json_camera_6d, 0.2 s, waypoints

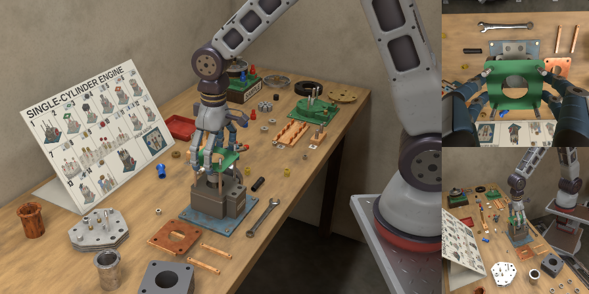R -16 24 1120, 1 86 51, -49 45 -75, 93, tips 18 -55 147, 18 54 146, -18 53 147, -18 -55 147. Base. Camera 761, 0 -86 -52
{"arm": {"position": [-0.016, 0.024, 1.120], "rotation": [0.870, 0.247, -0.427, -0.494, 0.446, -0.746], "gripper": 0.093, "thumb": [0.018, -0.055, 0.147], "index": [0.018, 0.054, 0.146], "middle": [-0.018, 0.053, 0.147], "ring": [-0.018, -0.055, 0.147]}, "base": [0.000, 0.000, 0.000]}

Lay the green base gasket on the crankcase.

{"arm": {"position": [-0.016, 0.049, 1.136], "rotation": [0.870, 0.248, -0.427, -0.493, 0.446, -0.747], "gripper": 0.077, "thumb": [0.018, -0.053, 0.147], "index": [0.018, 0.049, 0.147], "middle": [-0.018, 0.048, 0.147], "ring": [-0.018, -0.049, 0.147]}, "base": [0.000, 0.000, 0.000]}
